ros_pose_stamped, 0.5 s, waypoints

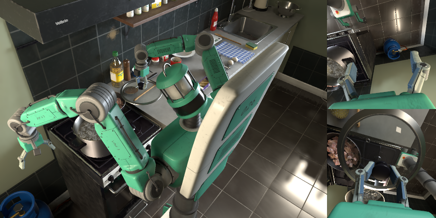R 542 -217 258, 0 0 -100, -100 -4 0, 38. L 468 475 294, 0 0 -100, 0 100 0, 116. Base. Camera -354 695 1215, 46 -59 -67, -76 -65 4
right_pose: {position: {x: 0.5416, y: -0.2169, z: 0.2582}, orientation: {x: 0.721, y: -0.693, z: -0.001, w: 0.001}}
right_gripper: {position: 0.0377}
left_pose: {position: {x: 0.4676, y: 0.4752, z: 0.2943}, orientation: {x: 0.000, y: -1.000, z: 0.000, w: 0.001}}
left_gripper: {position: 0.1160}
base: {forward: 0.0000, left: 0.0000, turn_left: 0.000}

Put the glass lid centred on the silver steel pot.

right_pose: {position: {x: 0.5543, y: -0.0197, z: 0.2704}, orientation: {x: 0.721, y: -0.693, z: -0.001, w: -0.001}}
right_gripper: {position: 0.0283}
left_pose: {position: {x: 0.4670, y: 0.4770, z: 0.2938}, orientation: {x: 0.000, y: -1.000, z: 0.001, w: 0.001}}
base: {forward: 0.0000, left: 0.0001, turn_left: 0.000}
